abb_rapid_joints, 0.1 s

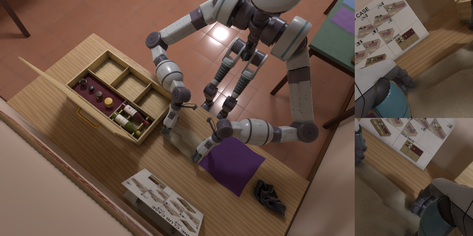R joints 66 39 -59 112 26 -80 57, 698 -93 851, 0 0 -100, 100 5 0, 44, tips 22 27 153, 30 91 154, 6 92 154. L joints 71 46 -65 111 30 -70 58, 711 146 841, 2 0 -100, -100 9 -2, 91, tips 22 -3 153, 30 -113 155, 6 -115 154. Torso joints 480. Base. Camera 1156 166 2197, -36 -18 -91, -59 80 8
T_ROB_R: MoveAbsJ [66.1,38.5,-58.8,112.3,25.7,-80.5,57.0], vmax, fine, tool0;
T_ROB_R: g_MoveTo 44.1;
T_ROB_R: Set_thumb [21.7,26.7,152.6];
T_ROB_R: Set_index [29.7,90.7,154.1];
T_ROB_R: Set_middle [6.0,91.7,153.9];
T_ROB_L: MoveAbsJ [70.8,46.4,-65.4,111.1,29.9,-70.1,57.7], vmax, fine, tool0;
T_ROB_L: g_MoveTo 91.3;
T_ROB_L: Set_thumb [21.6,-2.6,153.3];
T_ROB_L: Set_index [29.8,-113.5,154.7];
T_ROB_L: Set_middle [5.6,-115.0,154.4];
Set_torso [480.0];
Set_base [0.0,0.0,0.0];

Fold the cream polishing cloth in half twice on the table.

T_ROB_R: MoveAbsJ [67.0,40.8,-59.4,112.0,30.0,-74.7,50.9], vmax, fine, tool0;
T_ROB_R: g_MoveTo 47.9;
T_ROB_R: Set_thumb [21.6,22.9,152.9];
T_ROB_R: Set_index [29.7,92.5,154.2];
T_ROB_R: Set_middle [6.0,92.2,154.0];
T_ROB_L: MoveAbsJ [70.7,46.4,-65.5,111.0,29.7,-70.0,57.8], vmax, fine, tool0;
T_ROB_L: g_MoveTo 97.3;
T_ROB_L: Set_thumb [20.7,1.3,153.2];
T_ROB_L: Set_index [29.8,-117.5,153.7];
T_ROB_L: Set_middle [5.6,-115.7,154.4];
Set_base [0.0,-0.2,0.0];
